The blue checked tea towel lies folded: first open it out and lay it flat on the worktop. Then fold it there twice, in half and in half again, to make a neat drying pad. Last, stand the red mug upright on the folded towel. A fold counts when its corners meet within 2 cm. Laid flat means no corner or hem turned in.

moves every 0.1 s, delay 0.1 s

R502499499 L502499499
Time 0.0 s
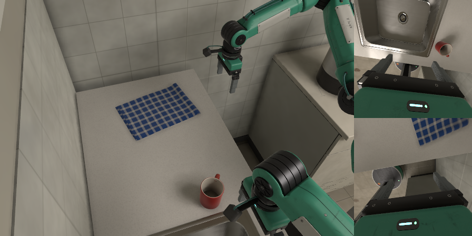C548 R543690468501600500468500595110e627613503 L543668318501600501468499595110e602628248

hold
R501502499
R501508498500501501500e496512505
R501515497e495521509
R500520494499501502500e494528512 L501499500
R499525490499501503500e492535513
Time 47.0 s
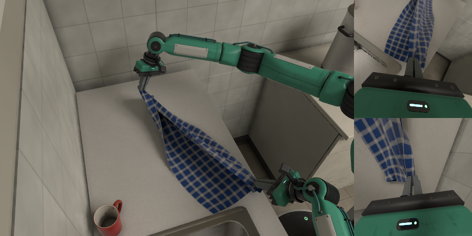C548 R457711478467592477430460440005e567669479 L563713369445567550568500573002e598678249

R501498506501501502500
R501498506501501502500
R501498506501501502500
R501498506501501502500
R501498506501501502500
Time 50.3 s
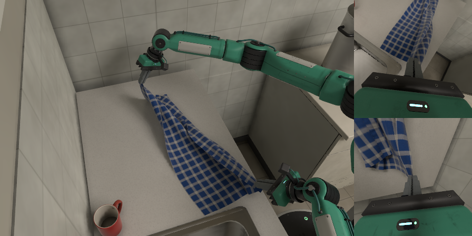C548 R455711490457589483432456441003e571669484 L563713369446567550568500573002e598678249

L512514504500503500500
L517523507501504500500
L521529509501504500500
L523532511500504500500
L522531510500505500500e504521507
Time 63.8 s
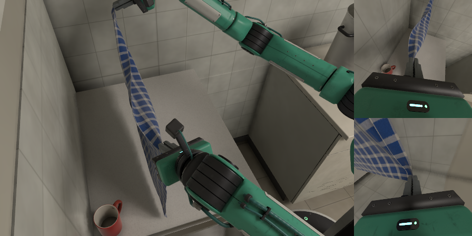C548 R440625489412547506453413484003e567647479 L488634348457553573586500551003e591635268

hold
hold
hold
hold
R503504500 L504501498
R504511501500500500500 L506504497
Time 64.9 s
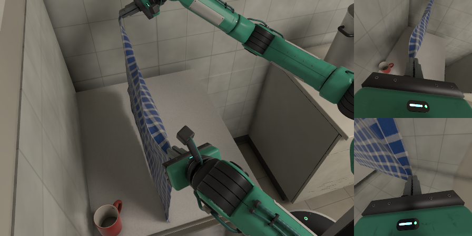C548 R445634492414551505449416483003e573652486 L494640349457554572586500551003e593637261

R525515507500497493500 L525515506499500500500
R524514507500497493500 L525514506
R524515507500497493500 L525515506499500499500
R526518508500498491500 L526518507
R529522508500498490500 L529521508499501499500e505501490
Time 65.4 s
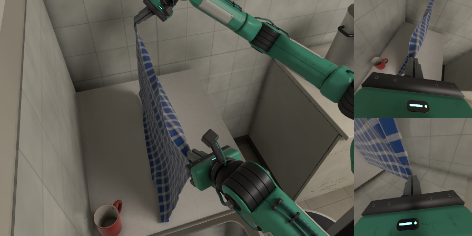C548 R458643496422563500439424479003e582655494 L507649353457555571586500552003e597638251

R531526510500497489500 L531527508
R533530511500497487500 L533530509499501500500
R533532511500497486500 L534533509499501499500
R533533510501497486500 L534533509499501499500e504501493
R533533510501498486500 L534533509499501499500
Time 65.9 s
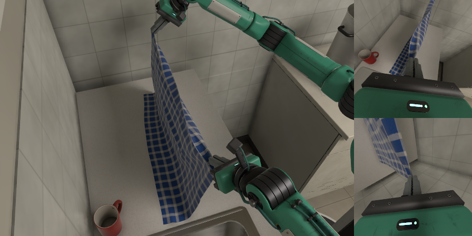C548 R473657501436576497426437476003e590657500 L521662358458557571586500550003e600639245

R534533511500498486500 L535533509
R534532511500498486500 L534532509499501500500
R534533511500497486500 L534533509498501499500
R533533511500497486500 L534533509e498500503
R533533511500498487500 L533533509
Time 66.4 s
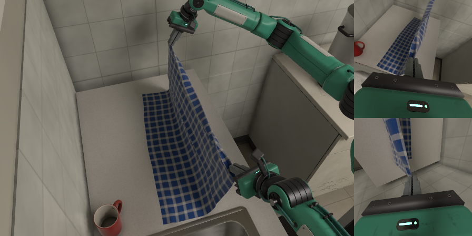C548 R489674507456590496414457472002e600658505 L538680364460559570587500549003e602638243

R533533510500498487500 L534533509499501500500
R534533511500498487500 L534533510
R533533511500499487500 L534532510499501499500
R533533511500499488500 L534533510499500499500
R534533511500499488500 L533532510498500499500
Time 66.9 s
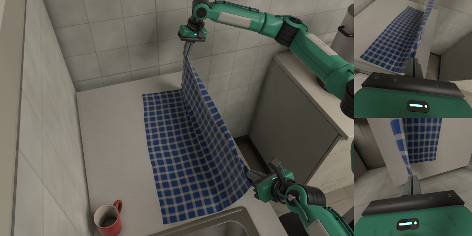C548 R507694514481598495407480469002e610657510 L557700370462561570588500548003e600650243

R534533511500500488500 L534533510
R534533511500500489500 L534532510
R534533511500500489500 L534533510499500500500
R534533511500500489500e506502502 L534533510e497536513
R533532511500500489500 L533532510499500499500e498535513
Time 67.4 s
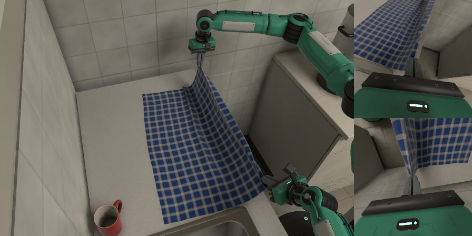C548 R525712520501600494405499468002e617655512 L573717376462563568587500548003e598671247

R531533510500499489500 L531532509498500499500
R530534509501499490500 L529531508
R525532507501500493500 L523527506
R521530506501500495500 L519524504499500499500
R518530505501500496500 L516522504498500499500
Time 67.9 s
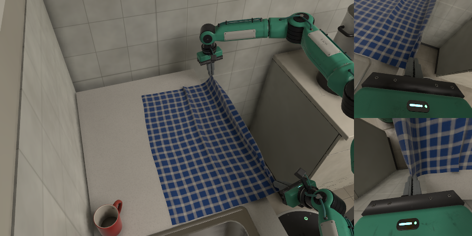C548 R538728525517598495406514468002e618655512 L586732380463564567587500549003e599686252

R516529505501500497500 L514521504498500499500
R514525504501500497500 L512518503e501511507
R511518503501500498500 L509513501499500500500e501507505
R507509501 L506507500e500504503
R503502499 Le500502502
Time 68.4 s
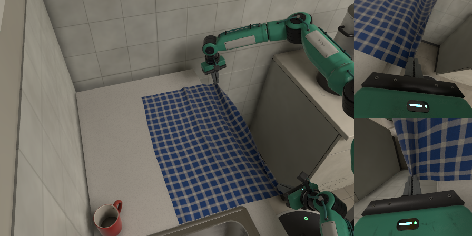C548 R545743528523597497407521468002e618655512 L593743382464567565587500549003e600695255

hold
hold
hold
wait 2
R501498500500500500513 L501499499500500500517
hold
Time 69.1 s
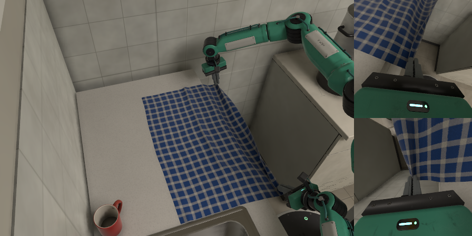C548 R546744528523597497407521468006e617655512 L593743382464567565587500549003e600695256

hold
hold
R501499499500500500515 L501499500500500500520
hold
hold
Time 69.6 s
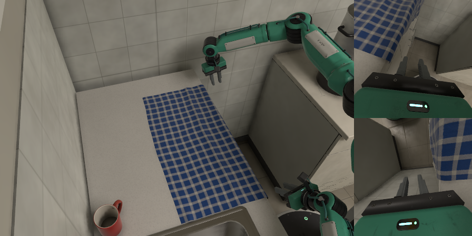C548 R545743528523597497407521468030e617655512 L593743382464567565587500549039e600695256

hold
R502497499500500500505 L502499498500500500505
R502495499 L503497496
R501491500 L505493493500500500503
R501486500 L506489490
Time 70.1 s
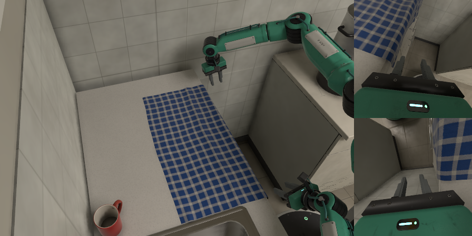C548 R546743528523597496408521468035e618655512 L593743381464567565587500548048e600694254

R499479499501501501507 L504483487
R496473497501502501500 L501475486501499500500
R492472495500503502505 L494470489501497501500
R489475491500505502500 L486469495501496501500e493476498
R489480490500505502503 L483473500501496500503
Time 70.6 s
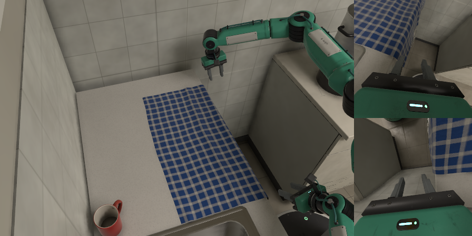C548 R543731526521598496406519471047e620654512 L592731376462566564586500551048e600686249

R490485491500504502500 L485478501501497500500
R495489494 L492485500500498501500
R499494497 L498492499500499501500
L501498500
hold
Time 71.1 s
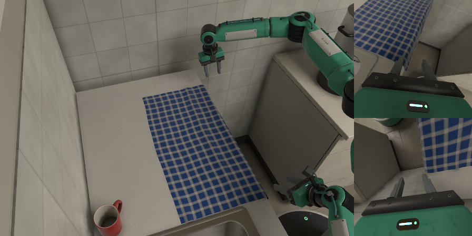C548 R539726523519598495404517476050e619654512 L587723376459566563584500554051e598681249

hold
hold
hold
hold
hold
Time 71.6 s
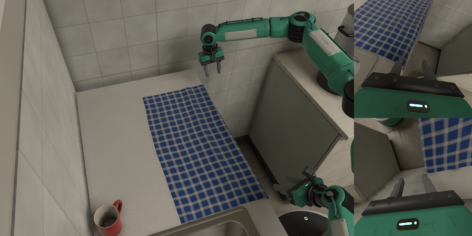C548 R539726523519598495404517476050e619654512 L587723376459566563584500554051e598681250

hold
hold
hold
hold
hold
R497498496499504501500 L496499499500499500500
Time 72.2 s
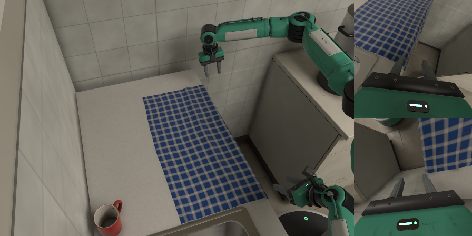C548 R539726523519598495404517476050e619654512 L587724376459566563584500554051e598681250

R491498493498509503500 L490499498500498500500
R485499489497513505500 L483500498500497500500
R482499487496516506500 L479500498500496500500
R480498486495517506500 L478500498500496501500
R480498487495517506503 L478500498500496501500e498496501
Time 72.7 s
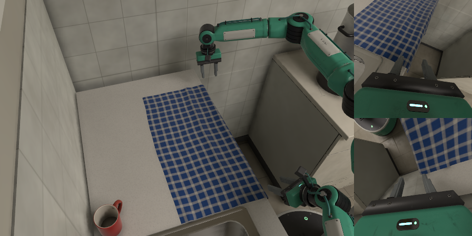C548 R532726519510599487401510495050e617655512 L579724375456566561581500558051e598680250

R480498487495518506500 L477500498500496500500e497494503
R481499487495518506500 L477500498500496500500e497495503
R481499486495517507500 L477500498501496501500e498498503
R480498486495517507500 L478500498501496501500e498498503
R480498486495517506500 L478500498500496500500e498500503
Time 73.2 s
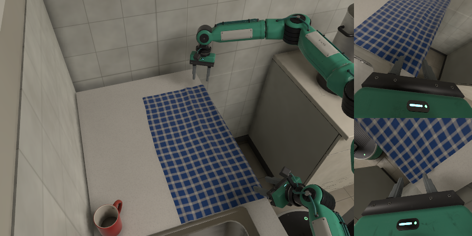C548 R521726512494597478403500526053e615656511 L566724375452565558577500564051e597678251

R480498486495517506500 L477500498500496500500e497499506
R480499486495517507500 L477500498500496501500
R481498487495518507503 L478499498500496501500
R481498487495518506500 L478499498500496500500
R481498487495517506500 L478500498500495500500
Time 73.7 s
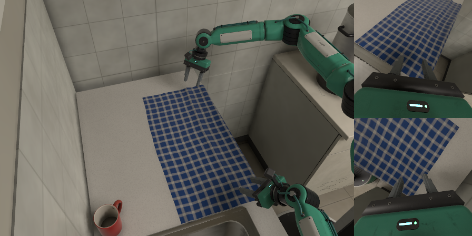C548 R511726506478594474415494553056e614657511 L555725374448565555573500569051e596678252

R480498486495517507500 L477500497500495500500
R481498487495517507500 L478500497500496501500
R480498486495517506500 L477499498500496501500e496497507
R480498486495517506500 L478500498501496501500e496497508
R480498486495517507500 L477500498501496500500e496498508
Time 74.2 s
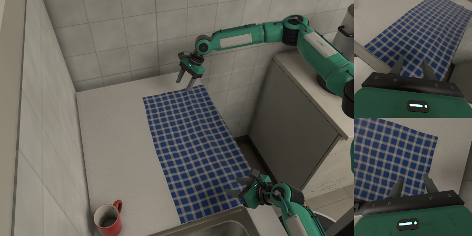C548 R499726499458588476439493579056e612657510 L541725373443565550567500575051e594677256

R481498487495517507503 L478500498500496500500
R481498486495517506500 L478499498500496500500
R480498487495518506500 L478499498500496501500
R480499486495518506500 L477500498500496501500
R480499486496517506500 L477500498500496501500
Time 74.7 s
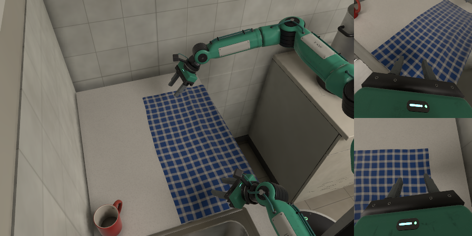C548 R488726493443581485468495595059e609659509 L529726372440565547561500579051e593678260

R480501485496517507500 L476502498500496500500e495499513
R479505485496517508500 L475506498500496500500e495502515
R479512485496515508500 L474511498500496501500e496505515
R480518486498513508500 L474516499500496501500e496509518
R482522487499511508500 L475519499500497500500e497510517
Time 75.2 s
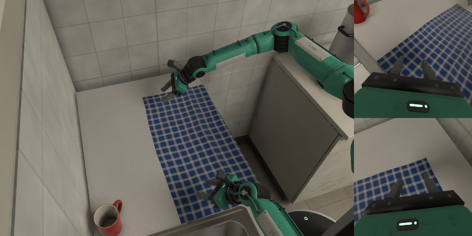C548 R476730485431572498497500600059e600664505 L515730371436565542555500583051e591679267

R483522488500509507500e477514487 L477519499500497500500e497510518
R487518491500507506500 L482516498
R490512492500505505500 L487511499501498501500
R497507496 L493506498
R500501498500501501500
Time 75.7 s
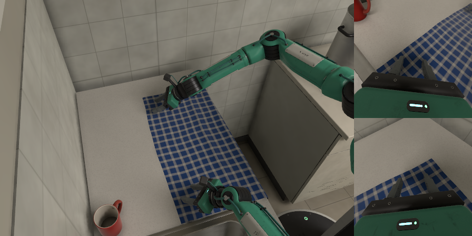C548 R469740481424565507509500600059e593669501 L505738371435565540552500585051e590683272

hold
hold
hold
R501500499 L502501500
R501502499 L502503500
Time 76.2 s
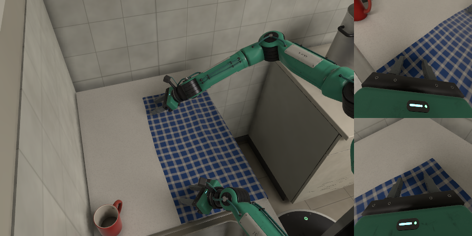C548 R468741481424564508510500599059e593669501 L504739370434564540551500586051e590684273

R501503500 L502503500
R501503500 L501503499
R502503499 L501503499
R502503498 L501504499
R501498499 L501498499
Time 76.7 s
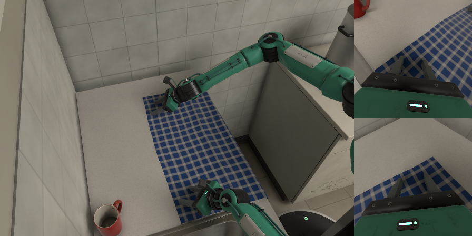C548 R468743481423564508511500599059e592670500 L504741371434564540551500586051e590686273

R501498499 L501496500
hold
hold
hold
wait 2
L502501499
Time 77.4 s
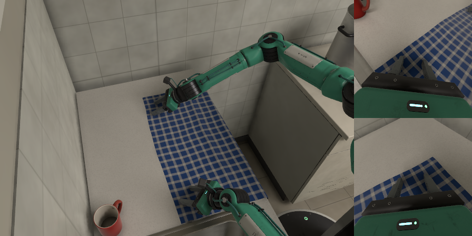C548 R468743481424564508510500599059e592670500 L504741371434564540551500586051e590685273

L502503499
L501504499
L501504500
L501499499500500500497
L501499499499500500496
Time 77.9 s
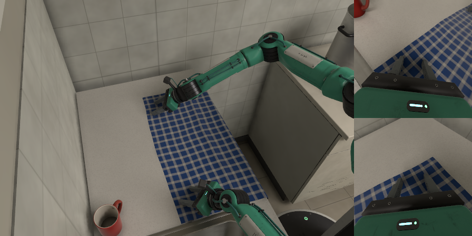C548 R468742481424564508510500599059e592670500 L504742371434564540552499586048e591686273

hold
L502499500
L502499500500500500500
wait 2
R501501499 L501501499
R499501498 L499502499
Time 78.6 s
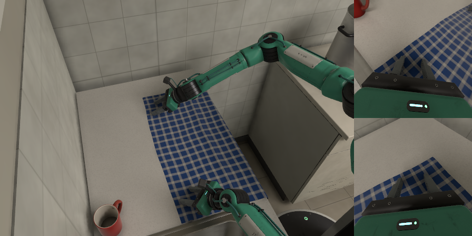C548 R468743481424564508510500599059e592670500 L504742371434564540552500586046e590686273

R493501497 L494501497
R485501495 L487501495
R477501493 L480501493
R473501491 L477501492
R473500491 L475501491
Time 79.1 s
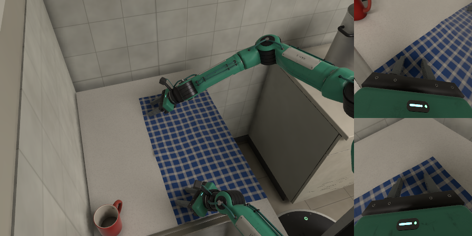C548 R461743479424564508510500599059e585674495 L498742369434564540552500586047e589685276

R473500491 L476501491e495492515
R472500491 L476501491499500500500
R473500491 L476501491
R473500491 L476501491
R473499491501501500500 L476500490
